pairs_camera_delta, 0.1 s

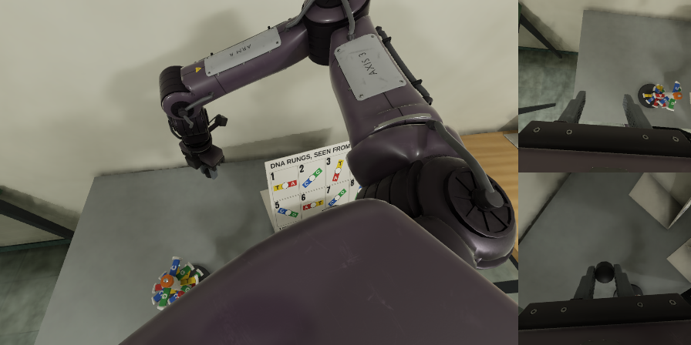R -152 -1 632, 0 56 83, 85 44 -29, 28. L -501 202 283, -7 12 99, 99 -12 8, 60. Base. Head -38 56. Camera 787, 0 -56 -83

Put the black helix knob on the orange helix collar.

R: position x=-5 y=+8 z=-7 rotation rx=+0.1 ry=-5.1 rz=-7.8 grip=-28 | L: position x=+0 y=+0 z=+0 rotation rx=+0.1 ry=+0.0 rz=+0.0 | base forward=+0 left=+0 turn_left=+0.0
